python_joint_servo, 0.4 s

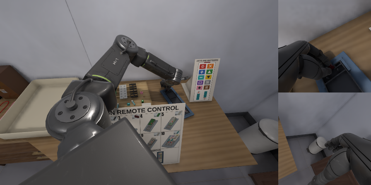R joints 123 49 -98 114 83 -81 65, 505 -161 379, 0 0 -100, 100 0 0, 81, tips 13 -10 103, 18 89 104, 3 89 105, -11 90 102, -24 88 86. L joints 90 48 -122 87 58 -65 129, 569 352 34, 10 -17 -98, -32 -94 13, 0, tips 13 -34 104, 20 -46 105, 4 -46 105, -9 -36 47, -18 -35 43. Torso joints 689. Base. Head 53 49. Camera 101 62 596, 39 52 -76, 80 -61 0
right.servo_j([2.152, 0.853, -1.713, 1.982, 1.453, -1.414, 1.142])
right.gripper.move(0.081)
right.move_thumb(0.013, -0.010, 0.103)
right.move_index(0.018, 0.089, 0.104)
right.move_middle(0.003, 0.089, 0.105)
right.move_ring(-0.011, 0.090, 0.102)
right.move_little(-0.024, 0.088, 0.086)
left.servo_j([1.564, 0.842, -2.127, 1.512, 1.006, -1.142, 2.257])
left.gripper.move(0.000)
left.move_thumb(0.013, -0.034, 0.104)
left.move_index(0.020, -0.046, 0.105)
left.move_middle(0.004, -0.046, 0.105)
left.move_ring(-0.009, -0.036, 0.047)
left.move_little(-0.018, -0.035, 0.043)
torso.move(0.689)
base.move(0.000, 0.000, 0.000)
head.move(0.920, 0.861)

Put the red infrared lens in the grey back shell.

right.servo_j([2.146, 0.856, -1.718, 1.990, 1.444, -1.408, 1.149])
left.servo_j([1.554, 0.753, -2.160, 1.462, 1.001, -1.242, 2.271])
left.move_thumb(0.013, -0.045, 0.100)
left.move_index(0.018, -0.039, 0.102)
left.move_middle(0.005, -0.040, 0.102)
left.move_ring(-0.009, -0.035, 0.047)
torso.move(0.694)
